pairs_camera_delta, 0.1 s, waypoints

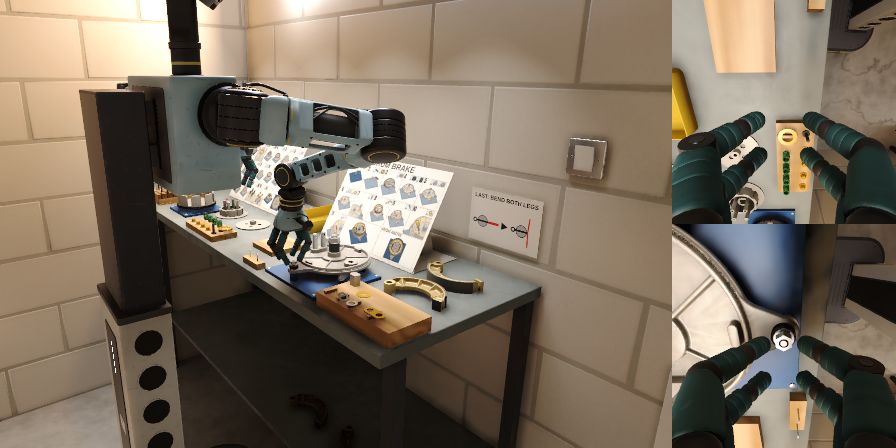R -120 83 1305, -6 93 37, -80 18 -57, 22, tips 18 -19 131, 19 19 131, -19 19 131, -19 -20 131. L -301 -127 1555, -1 96 29, -81 16 -57, 32, tips 19 24 131, 19 -24 131, -19 -24 131, -19 23 131. Base. Camera 527, 0 -96 -29

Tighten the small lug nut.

R: position x=-7 y=+3 z=-9 rotation rx=-0.2 ry=-37.6 rz=-11.3 grip=+1 index index_x=+0 index_y=+0 index_z=+0 middle middle_x=+0 middle_y=+0 middle_z=+0 ring ring_x=+0 ring_y=+0 ring_z=+0 | L: position x=+0 y=+0 z=+0 thumb thumb_x=+0 thumb_y=+1 thumb_z=+0 index index_x=+0 index_y=-1 index_z=+0 middle middle_x=+0 middle_y=-1 middle_z=+0 ring ring_x=+0 ring_y=+1 ring_z=+0 | base forward=+0 left=+0 turn_left=+0.0
